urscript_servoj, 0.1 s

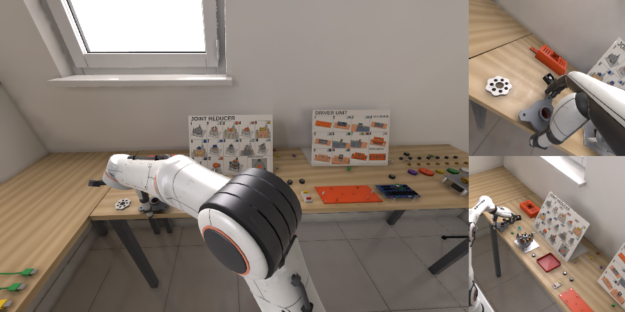R joints -50 21 91 -53 57 56, 552 454 27, 0 1 -100, 100 -1 0, 116, tips 22 -2 177, 34 135 178, 9 135 178, -14 57 94, -31 55 85. Torso joints 280. Base. Camera 30 154 586, 83 -4 -56, -5 -100 0
servoj([-0.8785, 0.3695, 1.5852, -0.9295, 0.9957, 0.9826])
rq_move(38)
set_thumb([0.022, -0.002, 0.177])
set_index([0.034, 0.135, 0.178])
set_middle([0.009, 0.135, 0.178])
set_ring([-0.014, 0.057, 0.094])
set_little([-0.031, 0.055, 0.085])
set_torso([0.280])
set_base([0.000, 0.000, 0.0000])

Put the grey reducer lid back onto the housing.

servoj([-0.8779, 0.3696, 1.5844, -0.9297, 0.9955, 0.9824])
rq_move(40)
set_thumb([0.022, 0.000, 0.177])
set_index([0.034, 0.133, 0.178])
set_middle([0.009, 0.133, 0.178])
set_ring([-0.014, 0.058, 0.094])
set_little([-0.030, 0.055, 0.085])
